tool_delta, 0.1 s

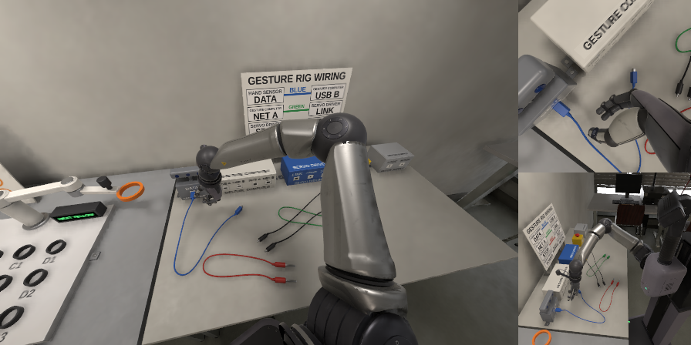R -196 464 366, -76 64 3, 64 76 9, 22, tips 12 22 105, 20 57 105, 5 57 106, -8 34 55. Base. Camera 558, 0 69 72, 100 0 0

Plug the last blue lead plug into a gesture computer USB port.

R498511482467515512499t500500500i500500500m500501500r500500500 B500500500
